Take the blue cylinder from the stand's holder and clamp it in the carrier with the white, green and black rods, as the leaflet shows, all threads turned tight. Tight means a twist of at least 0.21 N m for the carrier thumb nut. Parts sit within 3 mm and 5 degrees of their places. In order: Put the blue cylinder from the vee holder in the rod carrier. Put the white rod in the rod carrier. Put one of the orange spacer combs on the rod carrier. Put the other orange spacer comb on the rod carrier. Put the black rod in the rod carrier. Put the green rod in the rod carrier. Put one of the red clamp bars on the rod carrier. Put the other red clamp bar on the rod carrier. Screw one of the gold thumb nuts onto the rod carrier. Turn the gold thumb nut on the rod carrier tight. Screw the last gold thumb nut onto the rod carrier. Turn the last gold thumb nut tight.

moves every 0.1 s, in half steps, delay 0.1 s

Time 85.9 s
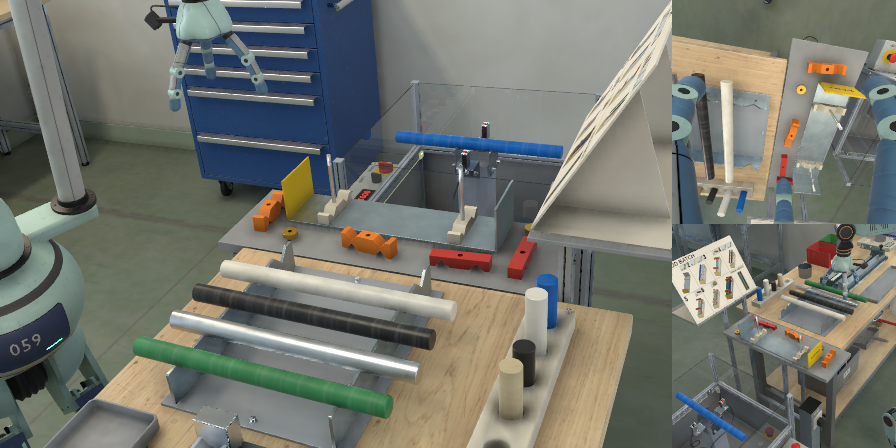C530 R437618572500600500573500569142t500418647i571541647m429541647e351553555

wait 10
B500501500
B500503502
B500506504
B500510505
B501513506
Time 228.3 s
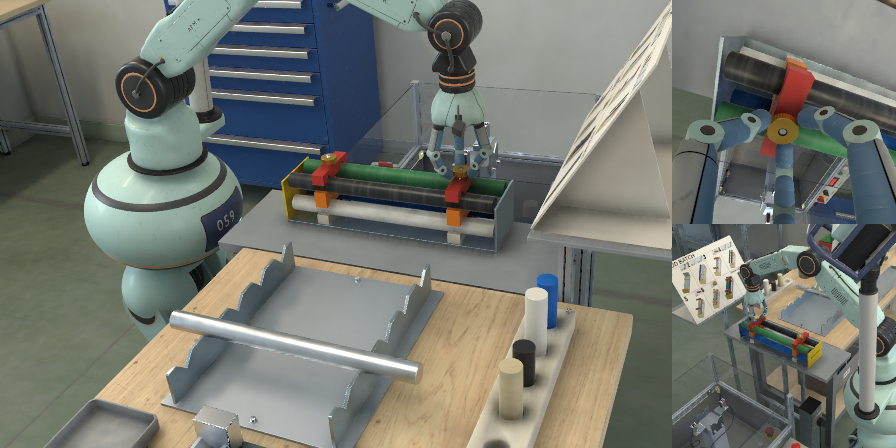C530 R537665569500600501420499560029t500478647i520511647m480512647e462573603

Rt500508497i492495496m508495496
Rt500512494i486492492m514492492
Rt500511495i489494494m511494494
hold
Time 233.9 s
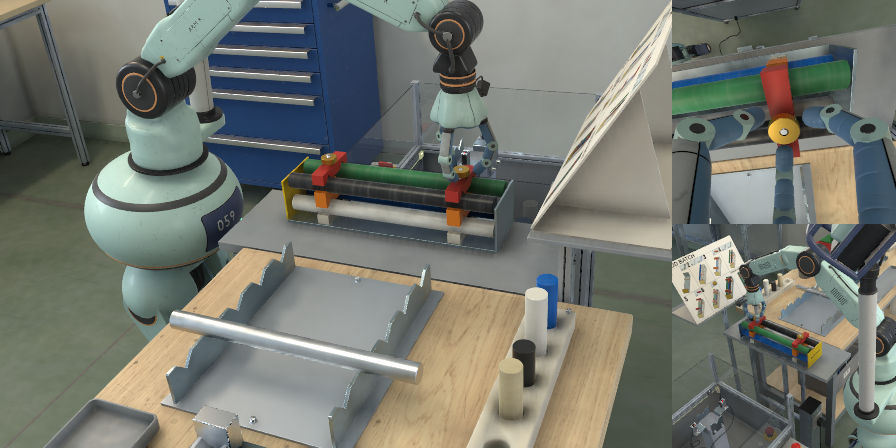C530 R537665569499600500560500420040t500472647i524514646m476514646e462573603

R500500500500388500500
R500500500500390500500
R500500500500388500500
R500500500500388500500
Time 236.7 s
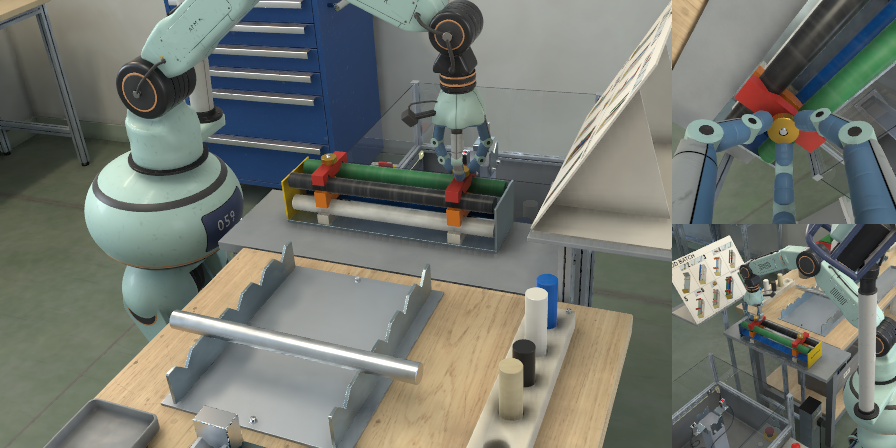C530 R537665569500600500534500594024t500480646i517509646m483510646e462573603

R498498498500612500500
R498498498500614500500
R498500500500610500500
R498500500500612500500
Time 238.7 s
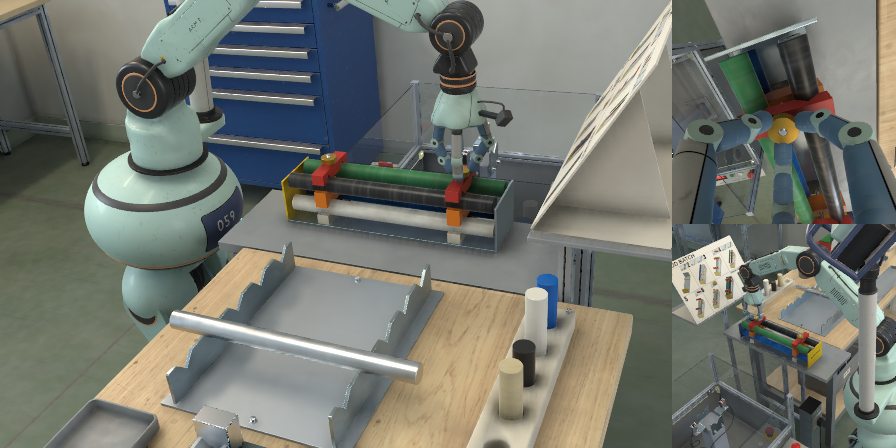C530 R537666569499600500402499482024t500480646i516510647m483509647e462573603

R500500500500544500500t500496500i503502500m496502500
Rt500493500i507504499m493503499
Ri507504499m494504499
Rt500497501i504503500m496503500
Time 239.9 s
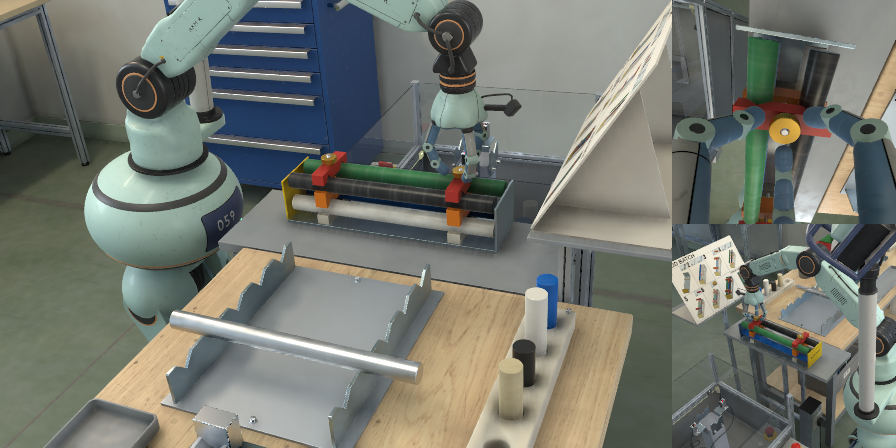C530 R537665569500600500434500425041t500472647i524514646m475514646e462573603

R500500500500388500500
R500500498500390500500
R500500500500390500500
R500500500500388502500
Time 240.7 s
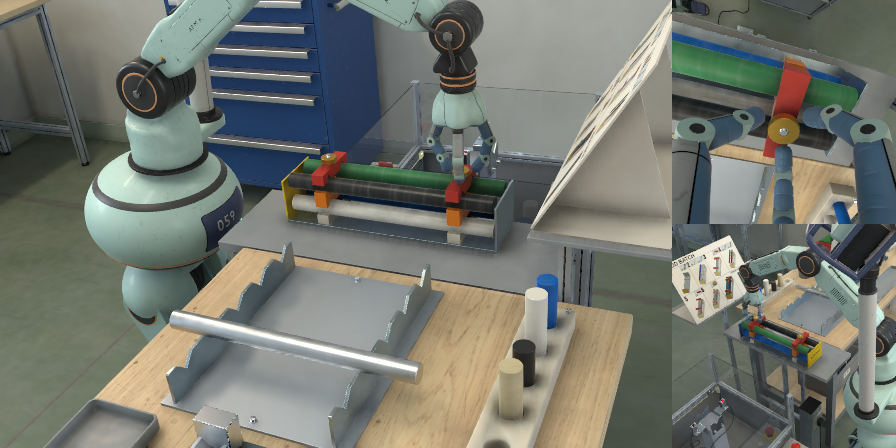C530 R537665569500600500581500442041t500472647i524514646m475514646e462573603

R500500500500388500500
R500500500500386500500
R500500500498388500500
R500500500498388500500
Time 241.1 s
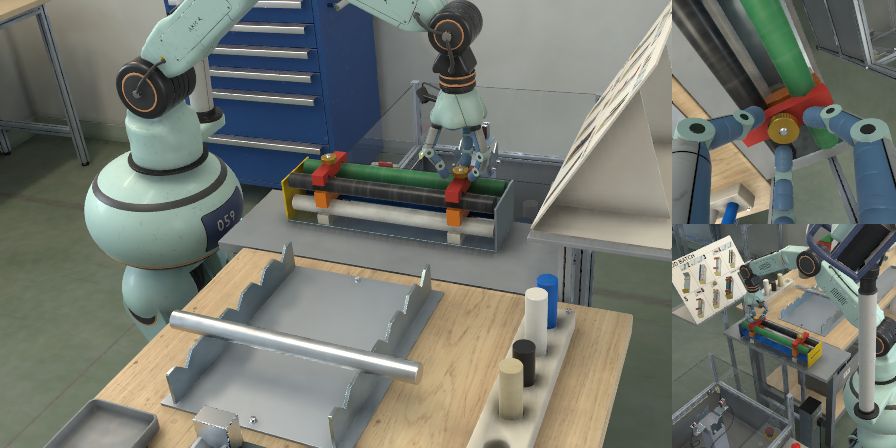C530 R537665569500600500598500522041t500472647i524514646m475514646e462573603

R500500500500386500500
R500500500500388502500
R500500500500388502500
R500500500500390500500
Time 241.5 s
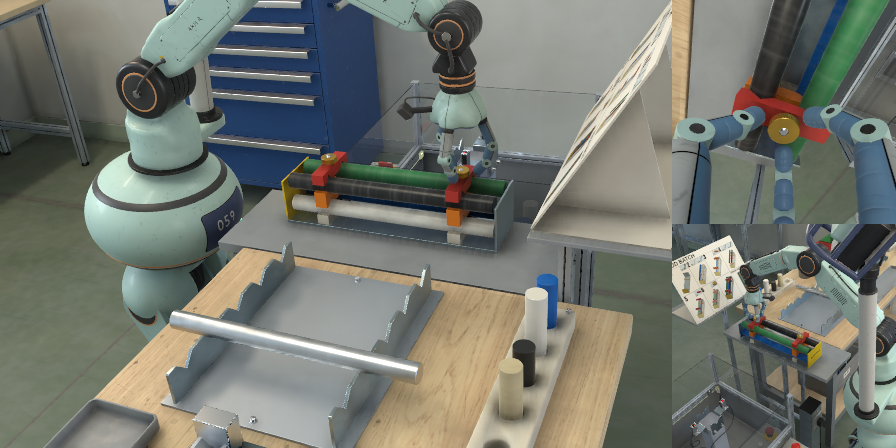C530 R537665569500600500548500587041t500472647i524514646m475514646e462573603

R500500500500388500500
R500500500500388500500
R500500500500388500500t500506500i491495500m509495500
R500500500500388500500
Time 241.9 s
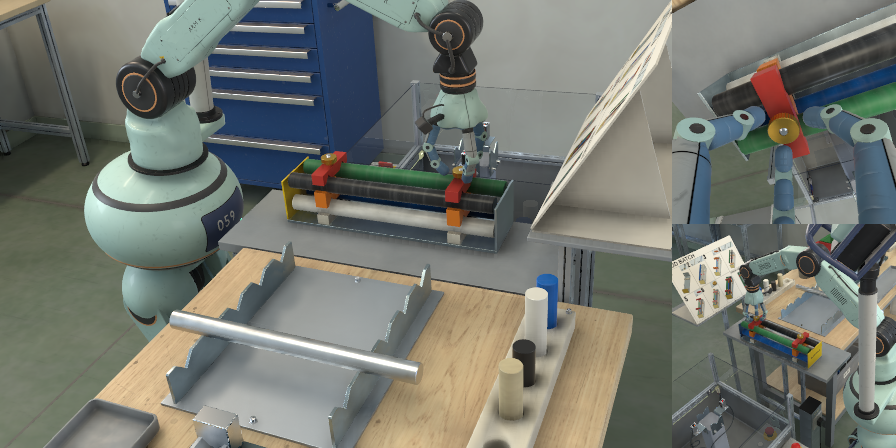C530 R537665569500600500468500595041t500472647i524514646m475514646e462573603

R500500500500414500500t500506500i496497500m504498500
R500500500500456500500t500506500m501500500
Rt500504499i495496498m505498498
Rt500508496i487492494m513493494
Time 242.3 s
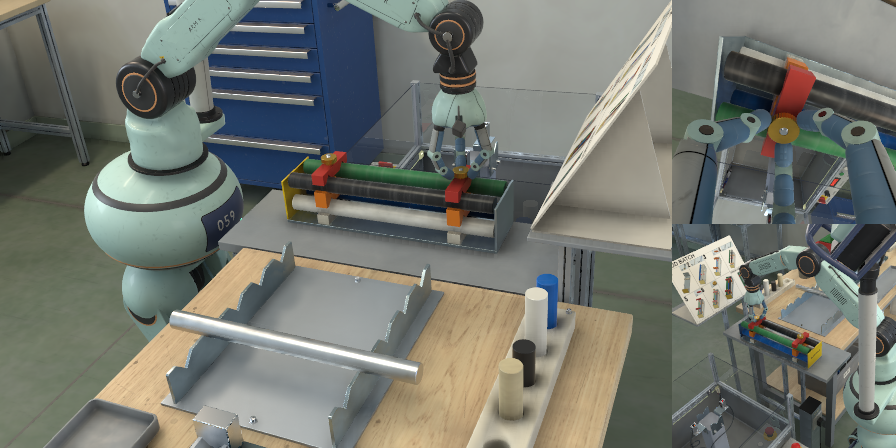C530 R537665569499600500420499560028t500478647i519511647m481510647e462573603

Rt500509495i485491493m515492493
R500500500500526500500i487492493
R500498500500570498500m513493494
R500498500500600498500i486494494
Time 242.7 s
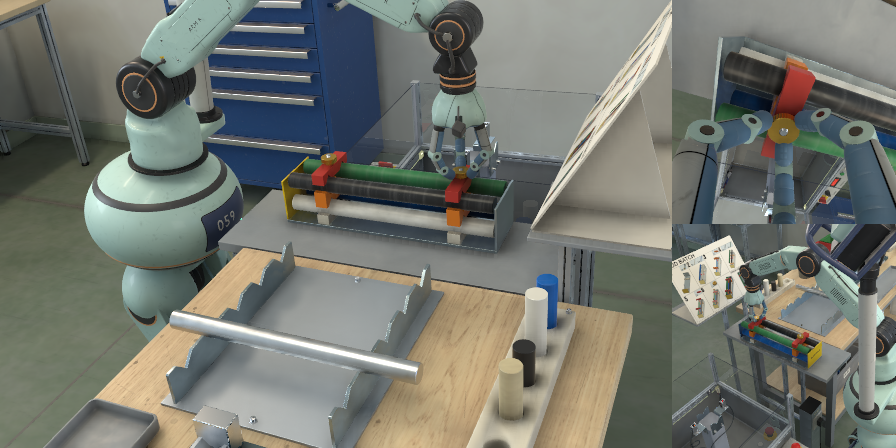C530 R537666569499600500424499565024t500480646i517510646m483510646e462573603

R500500500500612500500t500510496i485494493m513492493
R500500500500612500500t500511495i483493492m515491492
R500498500500614500500t500513494i482491490m517490490
R500498500500612500500i481490490m518489490
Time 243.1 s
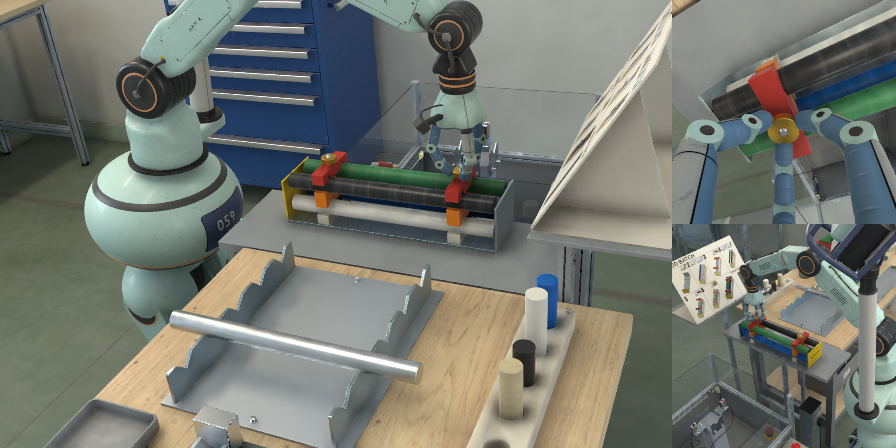C530 R537666569500600500503500600024t500480646i517510646m483510646e462572603

R500500500500612500500
R500498500500612500500i481491490
R500498500500612500500
R500500500500614500500
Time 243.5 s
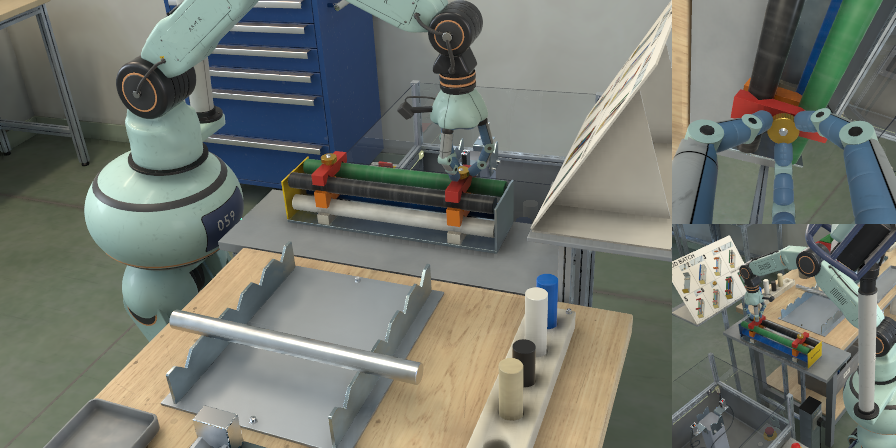C530 R537666569500600500576500565024t500480646i517510646m483509646e462573603

R500498500500614498500
R500498500500612498500
R500500500500612500500
R500500500502612500500
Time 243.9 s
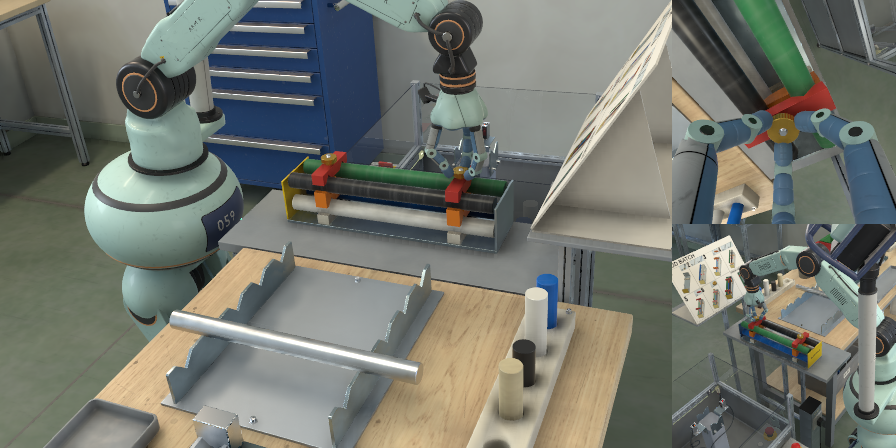C530 R537666569500600499600500497024t500480646i516510646m483509646e462573603

R498498500500610500500
R498498500500612500500
R500500500500614500500
R500498500500612498500
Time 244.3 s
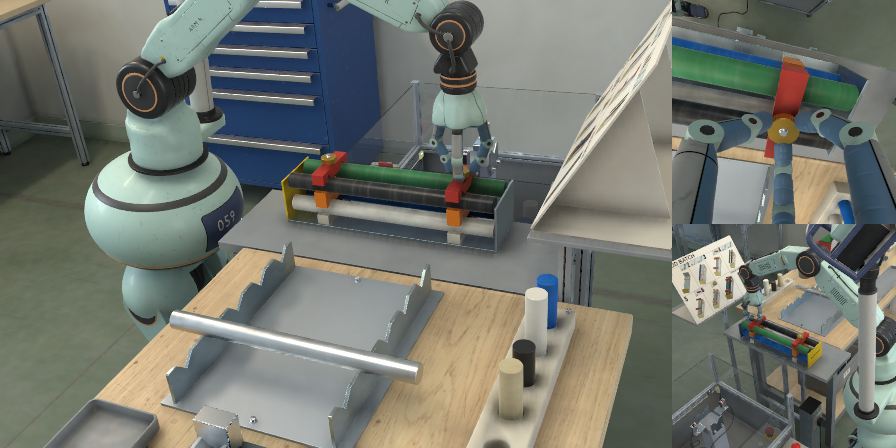C530 R537666569499600500564500424024t500480646i516510646m483509646e462573603

R500498500500612498500
R500500500500610500500
R500500502500614500500
R500498502500612500500
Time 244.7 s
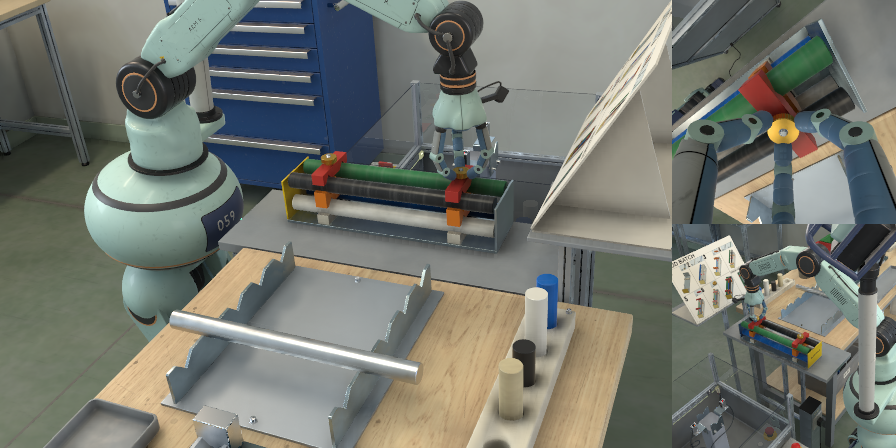C530 R537666569499600500487500401024t500480646i516510646m483509646e462573603

R500498500500612498500
R500500500500612498500
R500500502500614500500
R500500502500614500500t500507497i491495495m510495495
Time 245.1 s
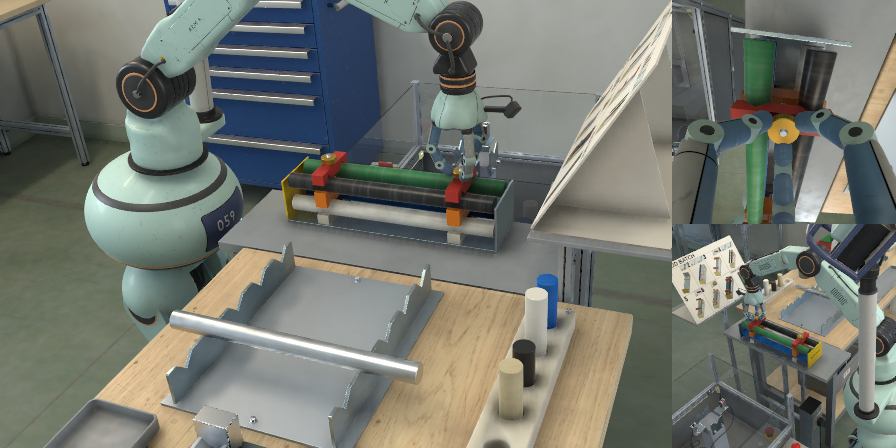C530 R537666569500600500418500443024t500480646i516510646m483509646e462573603

R500498502500610500500t500499500i499500500m500500501
R500498500500586500500t500498500i502501500m498501500
R500500500500542500500t500496500i502502500m496501500
Rt500494500i505504499m494503499
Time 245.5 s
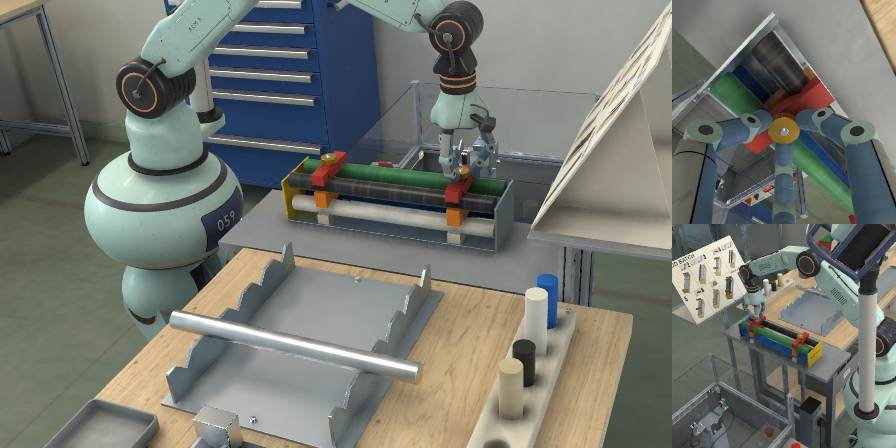C530 R537666569499600500401499517027t500478646i518511647m482511647e462573603

Ri506504500m494503500
Ri505502500m496503500
R500500500500474500500i502501500
R500500500500430500500m500501500
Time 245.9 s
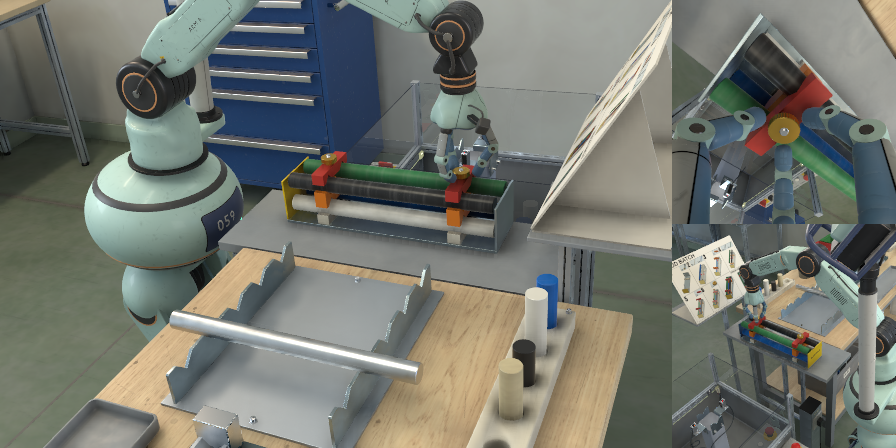C530 R537666569499600500402499521039t500472646i524514646m476513646e462573603

R500500500500400500500
R500500500500390500500
R500500500500388500500
R500500500500388500500
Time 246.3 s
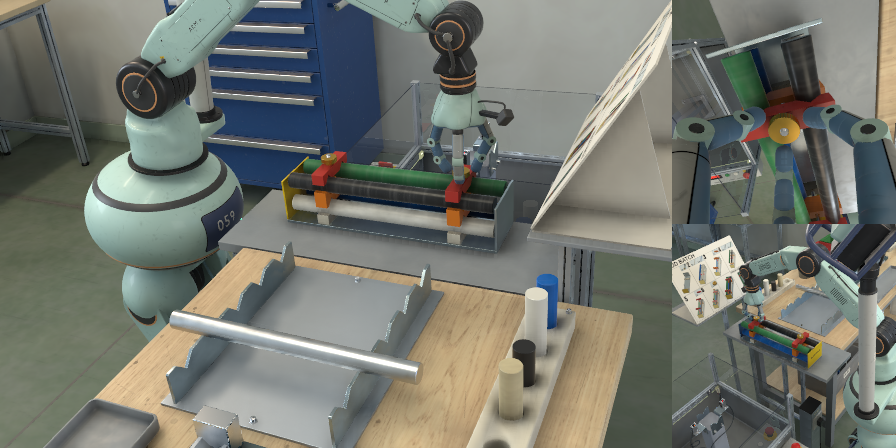C530 R537666569499600500409499458040t500472646i524514646m476514646e462573603

R500500500500390500500
R500500500500388500500
R500500500500388500500
R500500500500388500500
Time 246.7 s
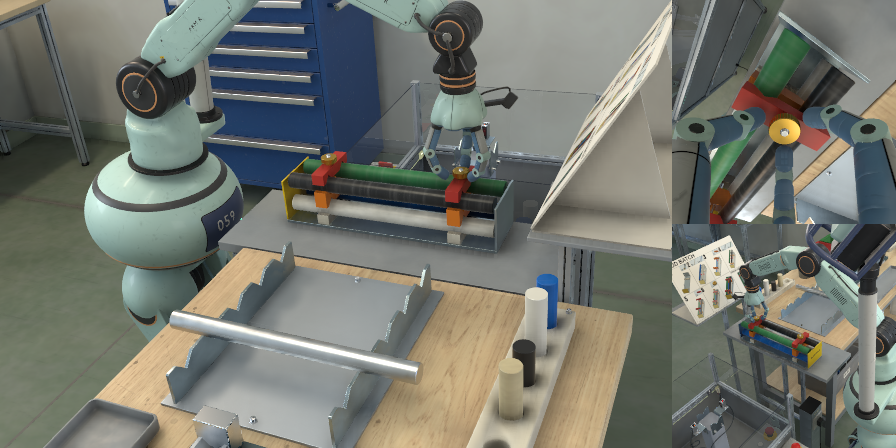C530 R537666569500600500470500405040t500472646i524514646m476514646e462573603

R500500500500388500500
R500500498500388500500
R500500498500390502500
R500500500500388502500
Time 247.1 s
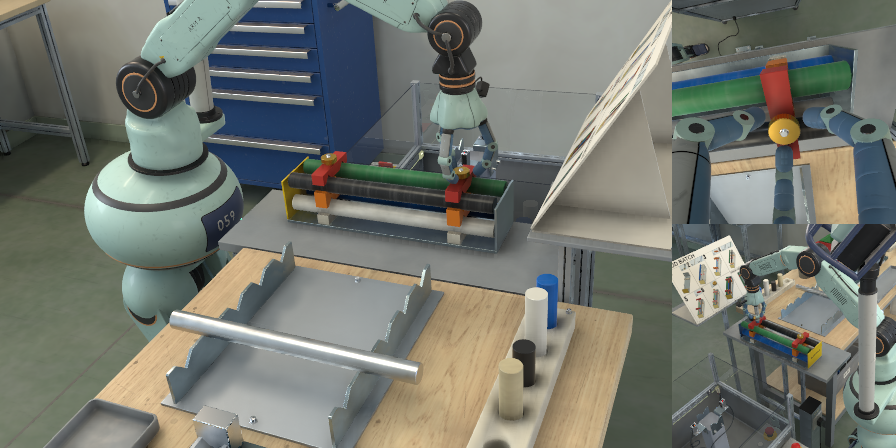C530 R537666569500600500560500420040t500472646i524514646m476514646e462573603

R500500502500388500500
R500500500500388500500
R500500500500388500500
R500500500500390500500
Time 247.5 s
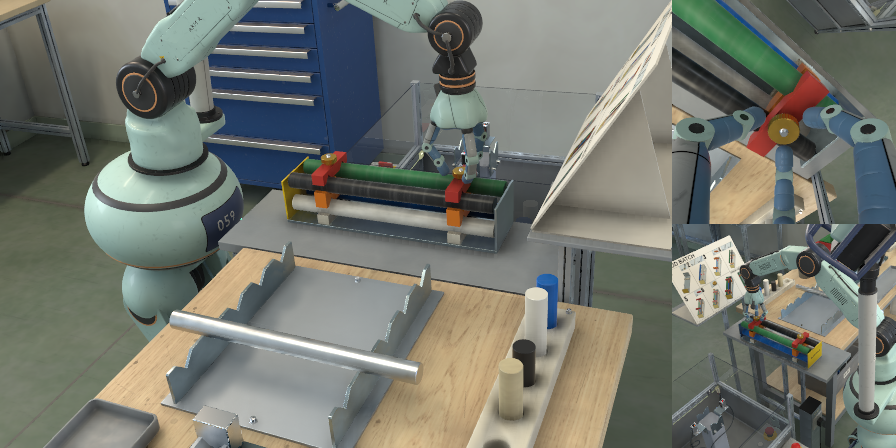C530 R537666569500600500598500481040t500472646i524514646m476514646e462573603

R500500500500388500500
R500500500500388500500
R500500500498386500500
R500500500498388500500
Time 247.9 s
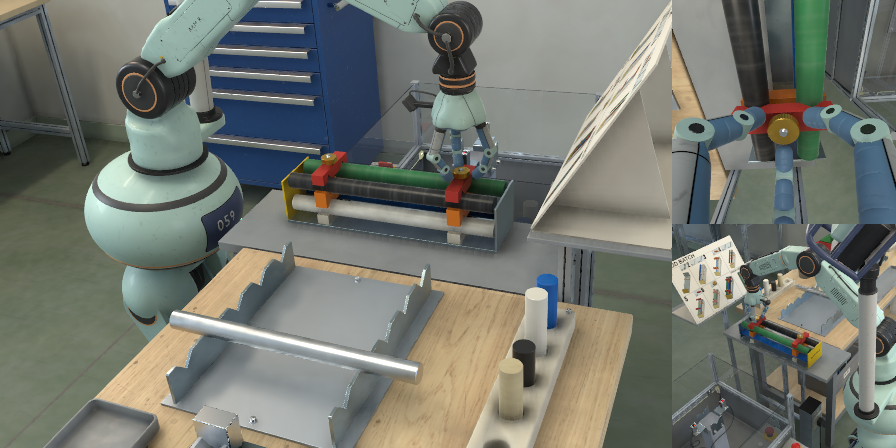C530 R537666569500600500573500568040t500472646i524514646m476514646e462573603

R500500500500390500500
R500500500500388500500
R500500500500388500500
R500500500500390500500
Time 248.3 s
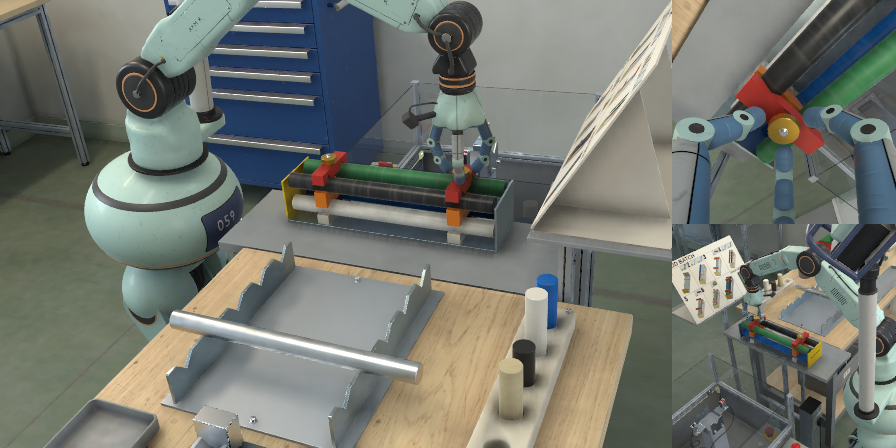C530 R537666569500600500509500600040t500472646i524514646m476514646e462573603

R500500500500390500500t500510500i492495500m509495500
R500500500500388500500t500503499i496497499m504497499
R500500500500414500500t500503500i498498500m503498500
R500500500500458500500i497498500m504497500
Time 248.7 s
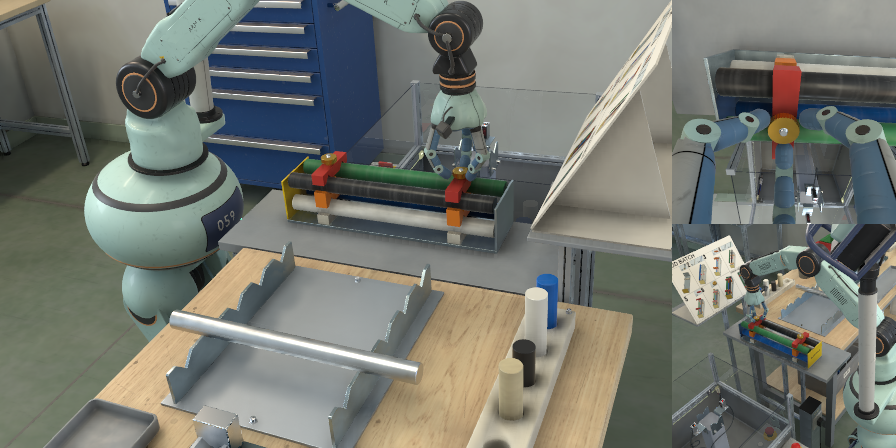C530 R537666569500600501432499573030t500478646i520512646m480512647e462573603

Rt500498501m503498501
Rm504498500
Rt500502499i498499499m503498498
Rt500509497i491495496m510494495
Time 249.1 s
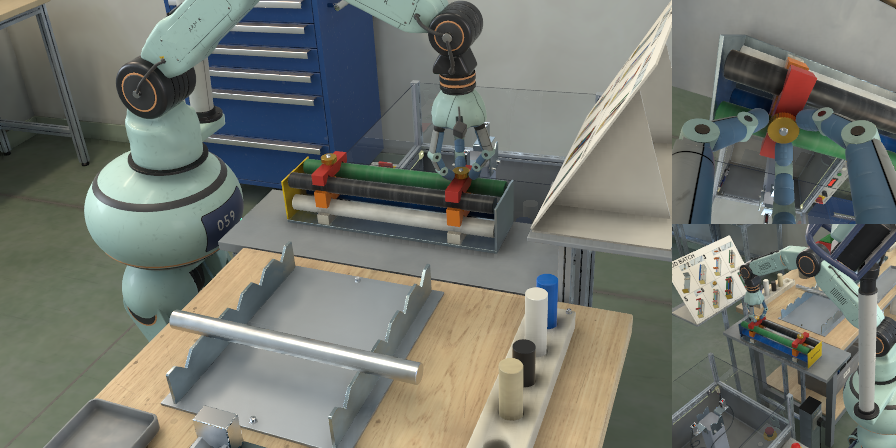C530 R537666569500600501419499559029t500475647i518511647m482510647e462573603

R502500500500518500500t500514494i484491491m517490490
R502500500500560500500t500514494i482490490m519489489
R500500500500596500500
R500498498500610500500t500512495
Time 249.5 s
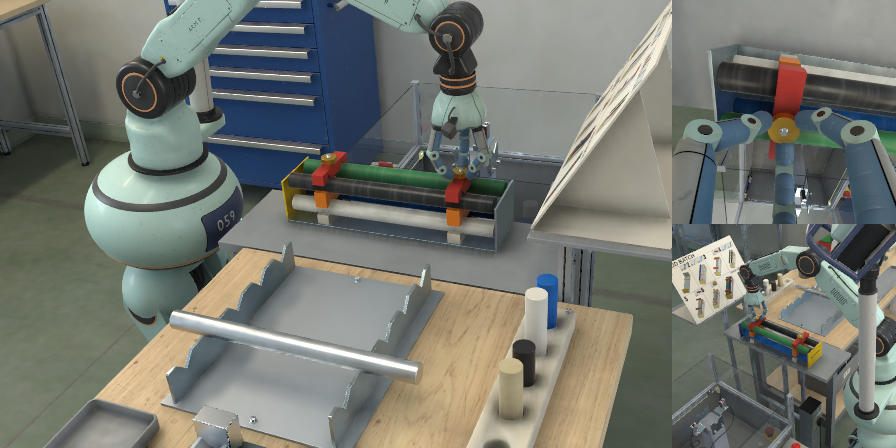C530 R537666569500600501440499580024t500480645i518510646m484510646e462573603

R500498498500612500500
R500500500500612500500
R500498500500612500500
R500498500500614500500
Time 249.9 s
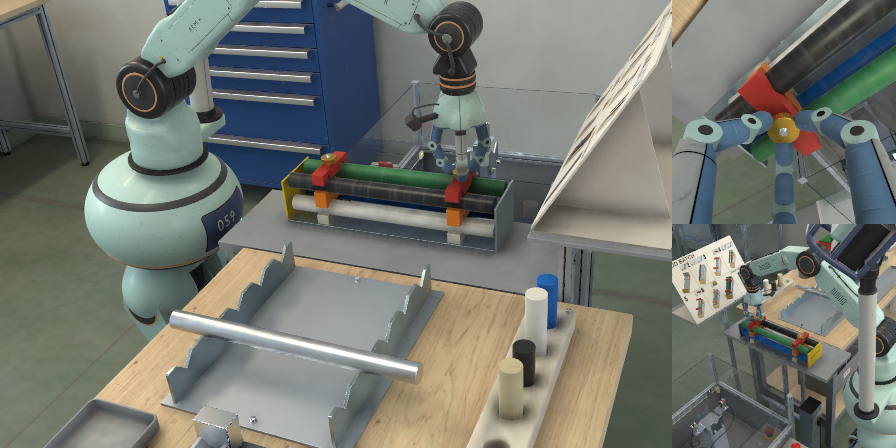C530 R537666569500600500519500598024t500480645i518509646m484510646e462573603

R500500500500614500500
R498500500500612500500
R498498500500612500500
R498498500500610500500i482492491
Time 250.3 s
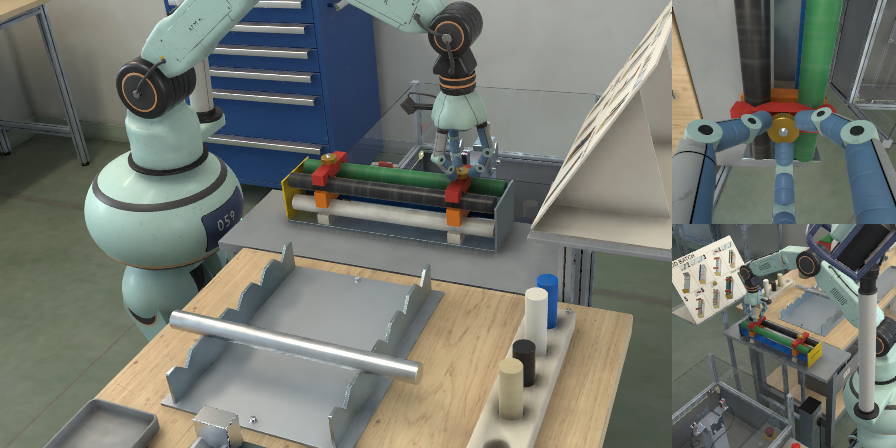C530 R537666569500600500586500551024t500480645i517509646m484510646e462573603

R498500500502612500500
R498500500502612500500
R500498500500614500500
R500498502500614500500
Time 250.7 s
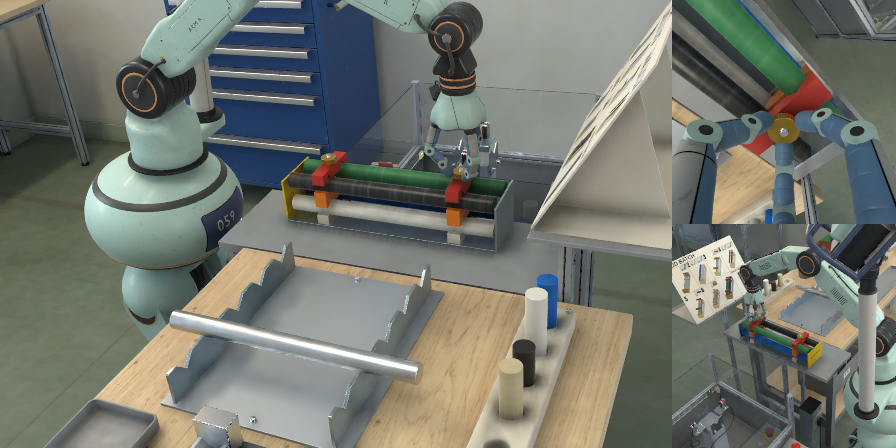C530 R537666569500600500595500470024t500480645i517510646m484510646e462573603

R500500502500610500500
R500500502500612500500
R500498502500614500500
R500498502500612498500
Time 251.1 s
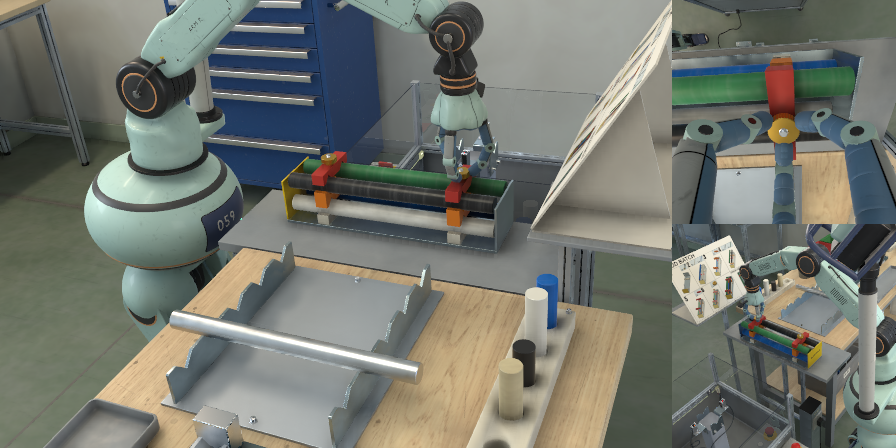C530 R537666569499600500542500409024t500480645i517510646m484510646e462573603

R500500502500612498500
R500500502500612500500
R500500500502614500500
R502500500500612500500
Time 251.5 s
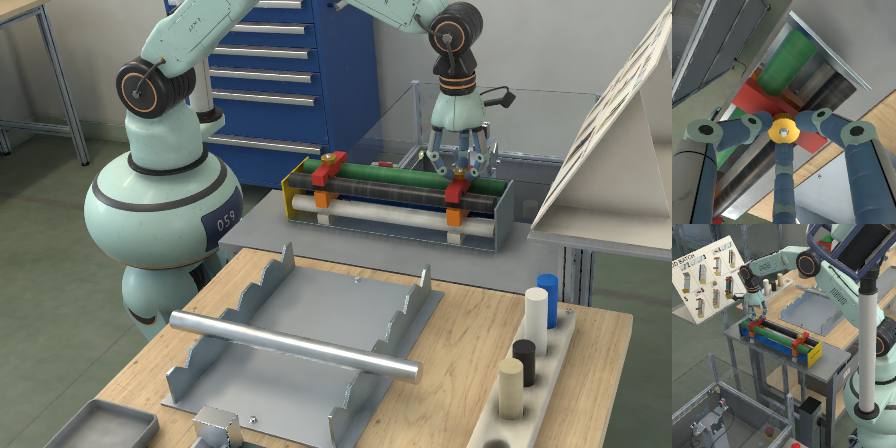C530 R537666569499600500461500408024t500480645i517510646m484510646e462573603

R502498502500612500500
R502500502500612498500
R500500500500612498500t500507497i489495495m511493495
R500498500500612500500t500501499i498499499m502499499
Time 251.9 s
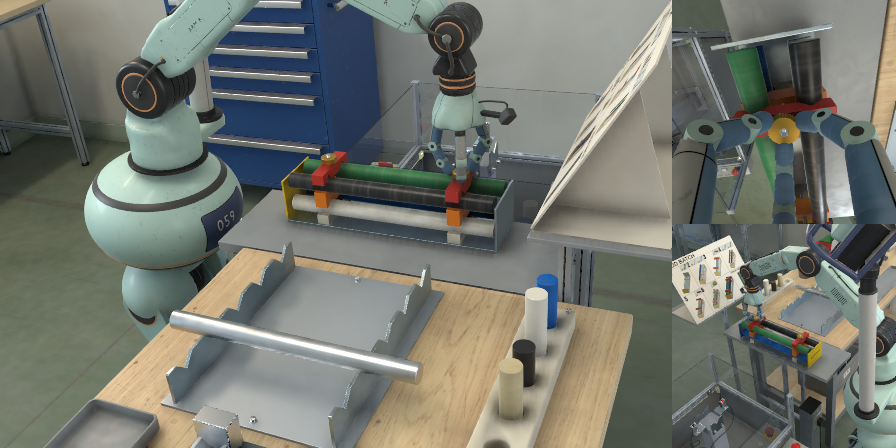C530 R537666569500600500405500468024t500480645i517510646m484510646e462573603

R502500500500594500500t500498500i501501500m498501500
R502500500500552500500t500496500i503502500m497502500
R500500500t500494500i504503500m494503500
Rt500495501i505503500m493502500
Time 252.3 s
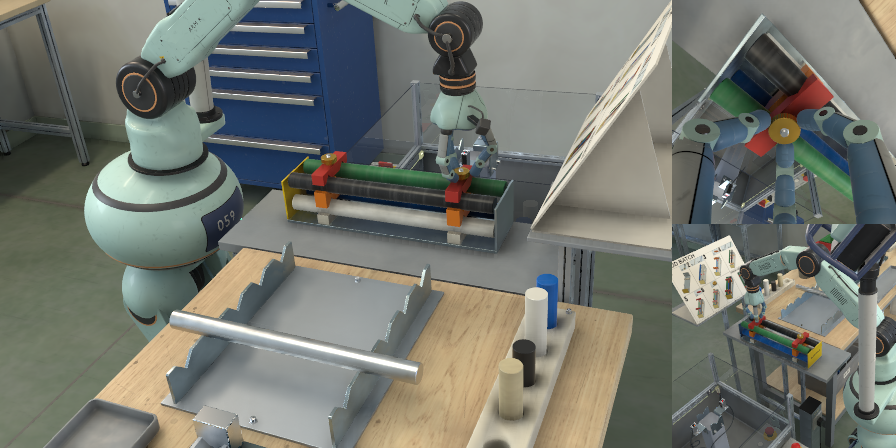C530 R537666569500600500402500522032t500476646i520512646m480512646e462573603

Rm495502500
R500500500500482500500m498501500
R500500500500440500500
R500500500500404500500
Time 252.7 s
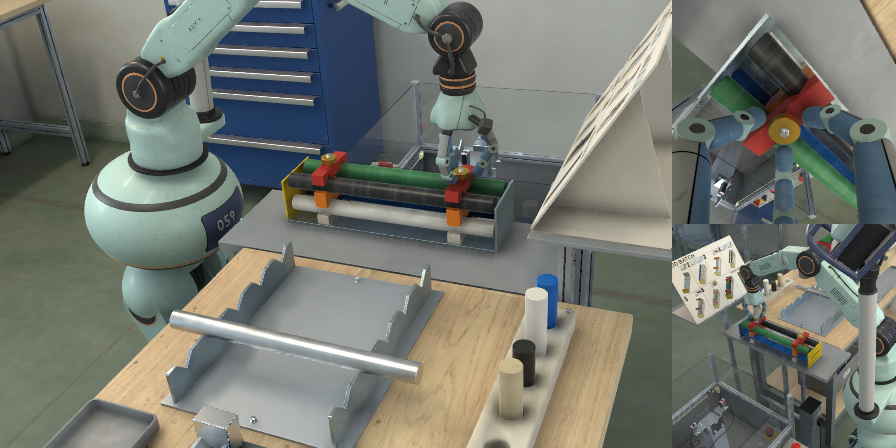C530 R537666569500600500401500510040t500473646i524514646m476514646e462573603

R500500500500392500500
R498500500500388500500
R498500500500386500500
R500500500500386500500
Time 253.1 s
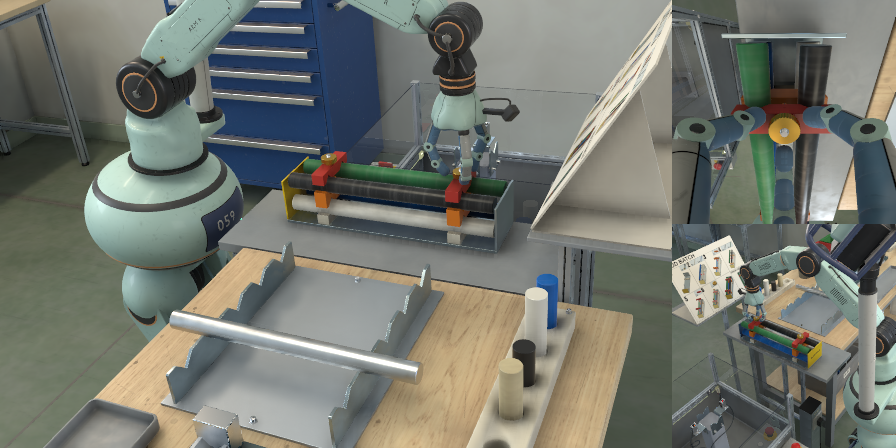C530 R537666569500600500424500435040t500473646i524514646m476514646e462573603

R500500500500388500500
R500500500500386500500
R500500500500388500500
R500500500500390500500
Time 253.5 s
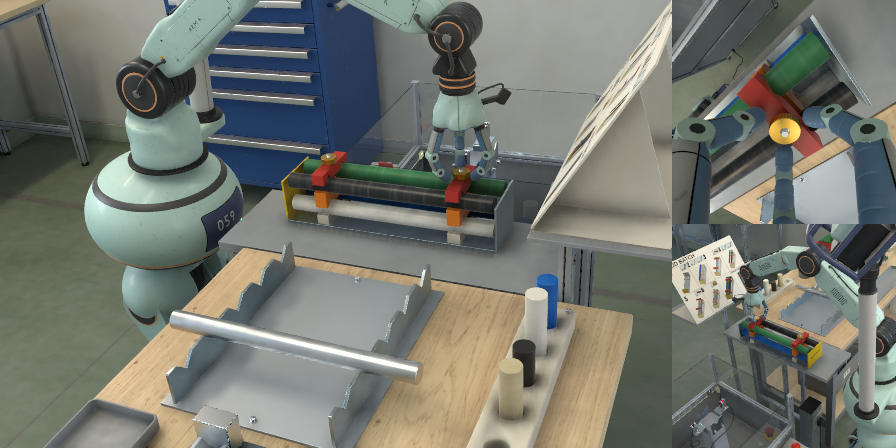C530 R536666569500600500498500400040t500473646i524514646m476514646e462573603

R500500500500390500500
R500500500500388500500
R500500500500388500500
R500500500500390500500
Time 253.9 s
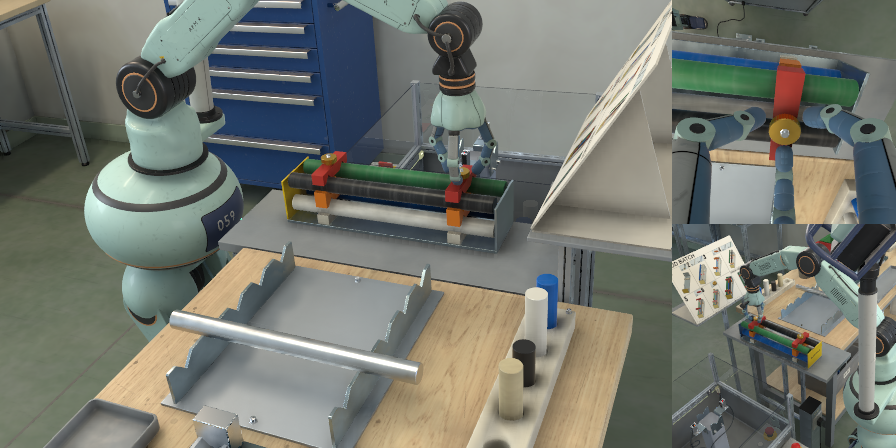C530 R537666569500600500573500431040t500473646i524514646m476514646e462573603

R500500500500388500500
R500500500500388500500
R500500500500388500500
R500500500500388500500
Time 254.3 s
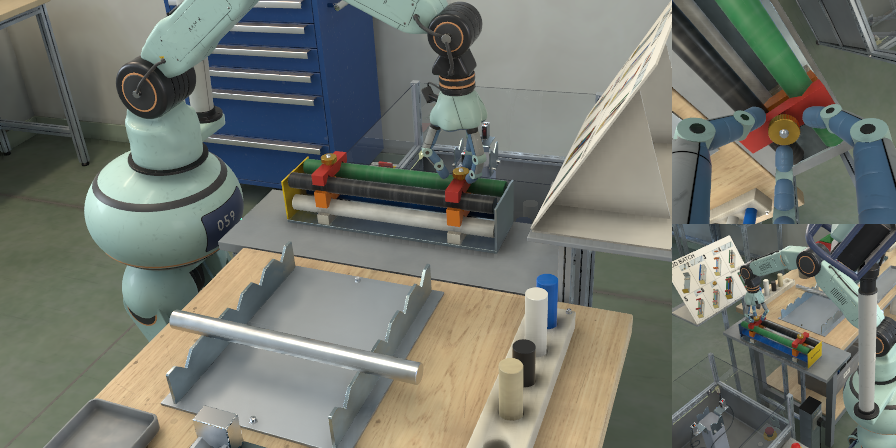C530 R537666569500600501598500518040t500473646i524514646m476514646e462573603

R500500500498388500500
R500500498498388500500
R500500500500390500500
R500500500500386500500
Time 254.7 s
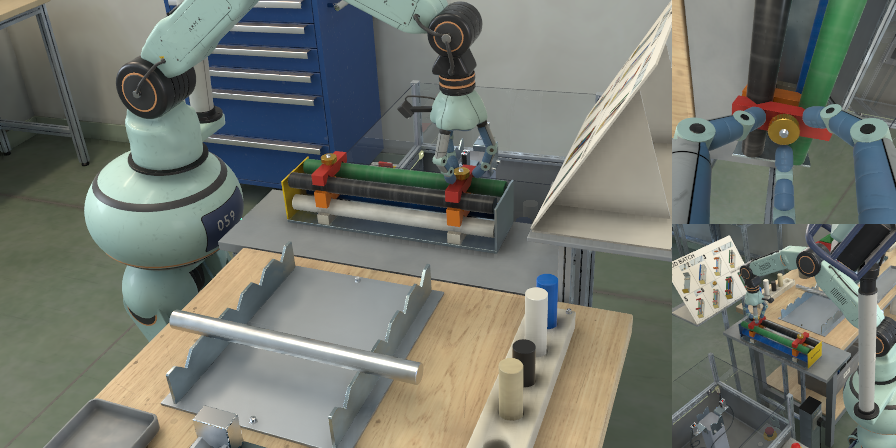C530 R536666569500600500561500579040t500473646i524514646m476514646e462573603

R500500500500388500500
R500500500500388500500
R500500500500388500500
R500500500500388500500t500505500i493496500m508495500
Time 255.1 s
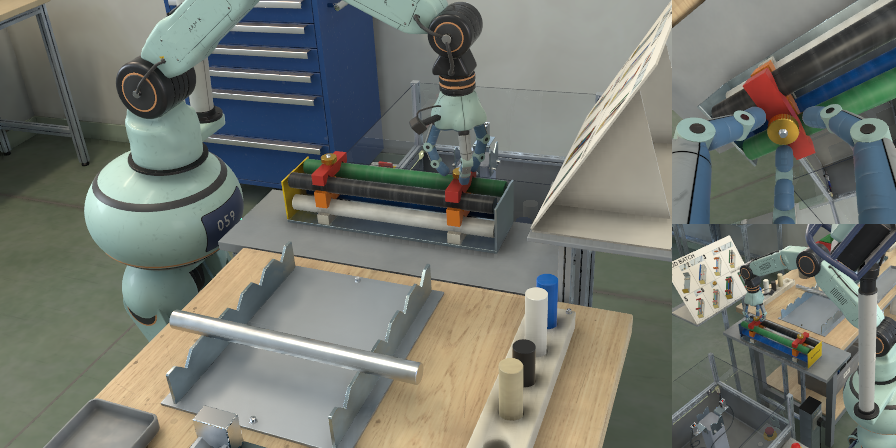C530 R536666569500600501482499598040t500473646i524514646m476514646e462573603

R500500500500388500500i491495500m509495500
R500500500500406500500t500505500i495497500m504497500
R500500500500448500500t500505500i496498500m504498500
Rt500502500i501500500m500500499
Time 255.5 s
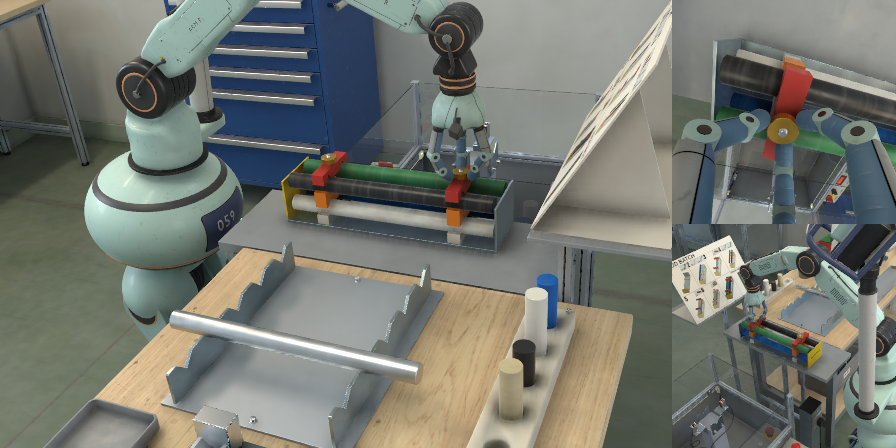C530 R536666569499600501421499561028t500477647i518511647m481510647e462573603

Rt500504498i493496497m508496497
Rt500509495i486491493m515492492
R500500500500518500500t500510496
R500498500500560500500t500510496
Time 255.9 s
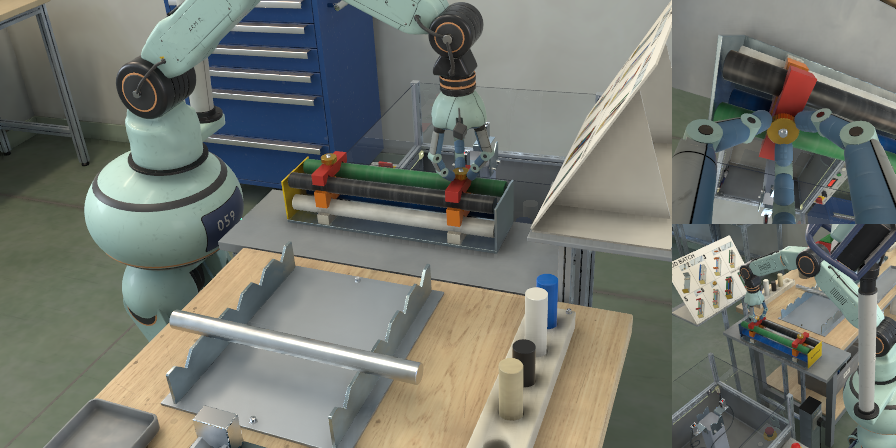C530 R536666569499600501420499560024t500479646i517510646m483510646e462573603

R500498500500596500500m514492493
R500498500500612500500t500511495i485493492m515491492
R500498500500614500500t500512494i483492491m516490491
R500498498500612500500t500514494i481491490m518489490
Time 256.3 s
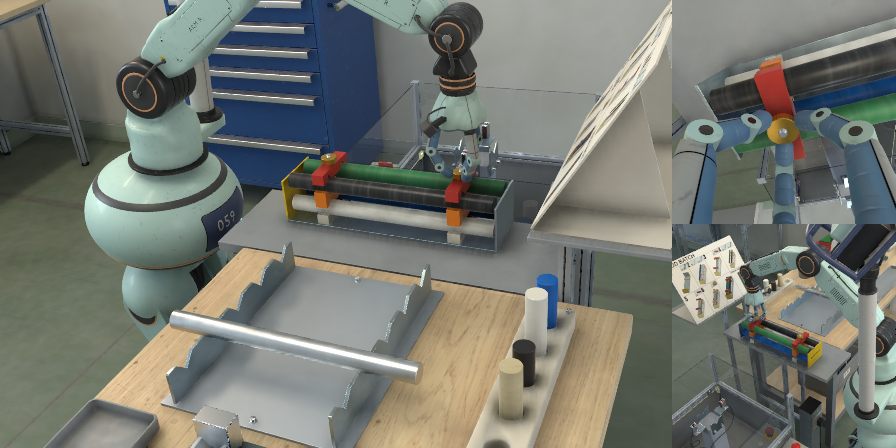C530 R537666569500600501478499597024t500479646i517509646m483510646e462573603

R500498498500612500500
R500498500500612500500t500513494
R500498500500614500500
R500498500500614500500
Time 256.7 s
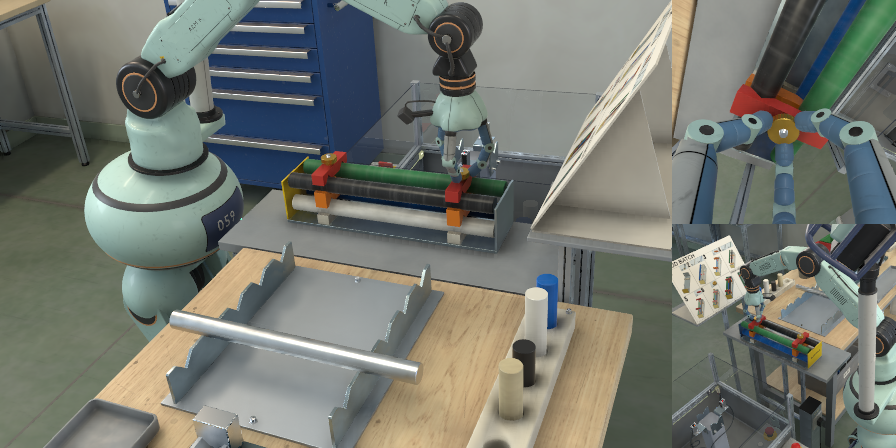C530 R537666569500600501557500582024t500480646i517510646m483510646e462573603

R498498500500614500500
R498498500500612502500
R498498500500612502500
R498500500500612500500
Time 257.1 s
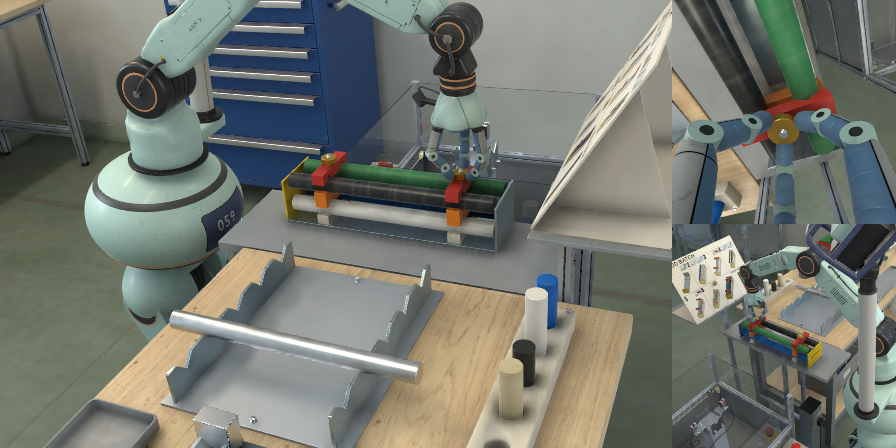C530 R537666569499600500599501512024t500480646i517510646m483511646e462573603

R498498500500614500500
R498498500500612500500
R500500500500612500500i480491489m517487489
R498498500500612500500
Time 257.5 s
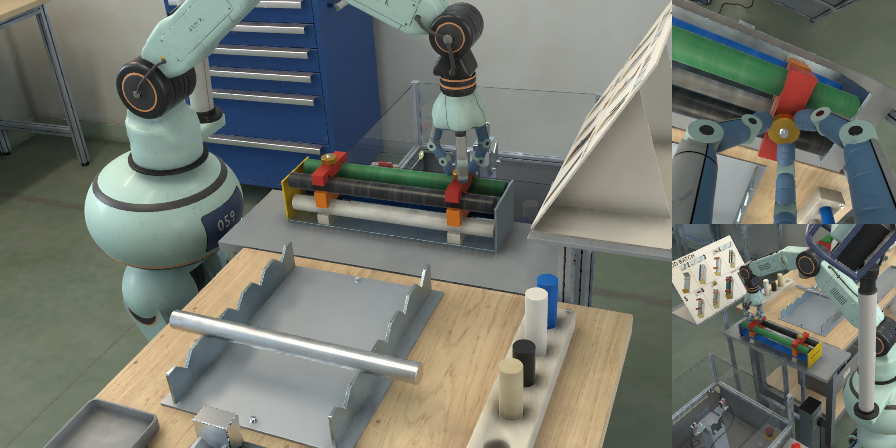C530 R537666569499600500575500434024t500480646i518509646m485511646e462573603

R498498500500612500500i479493489m516486490
R500500502500612500500
R500498502500602500500
R500500500500496500500
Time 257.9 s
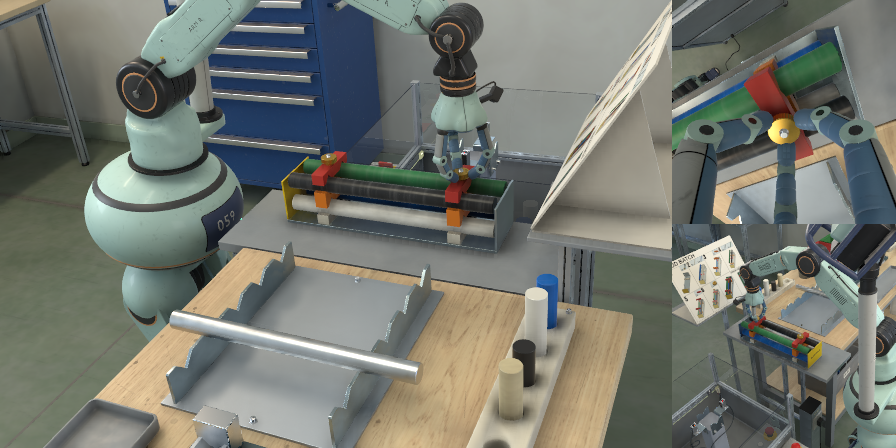C530 R537667569499600500503500400024t500480646i518508646m485512646e462573603

Ri478495489m515484490
hold
Ri481491490m518488490
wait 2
R498500500500512500500
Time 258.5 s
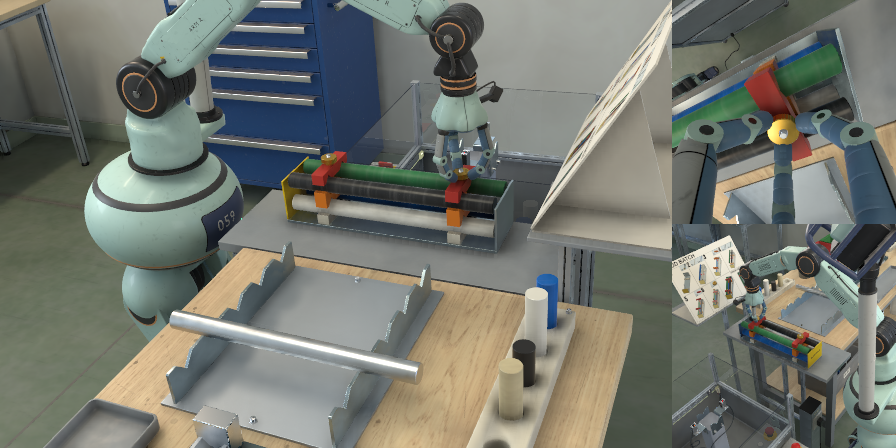C530 R537667569499600500514500401024t500480646i516511646m483509646e463573603

R498500500500530500500
R498500500500542500500
R498500500500544500500
R500500500500544500500
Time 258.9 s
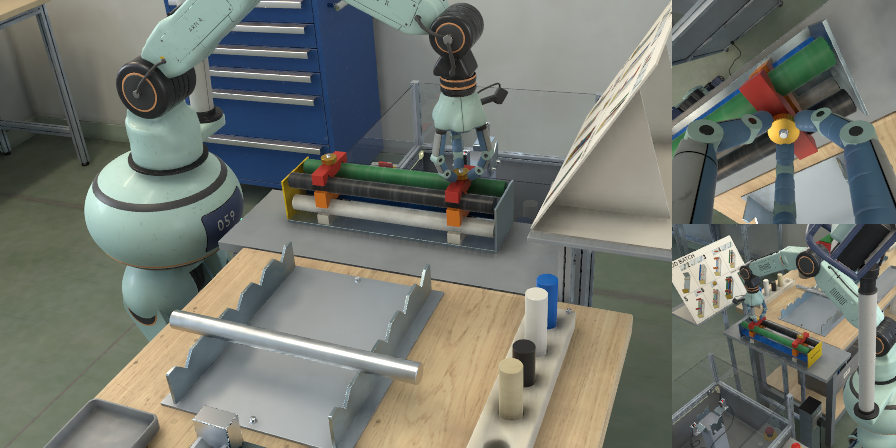C530 R537667569499600500496500400024t500480646i518509646m484511646e463573603

R500500500500544500500i478495489m515485490
R500500500500534500500
R500500500500524500500
R500500500500518500500i477496489m514484490
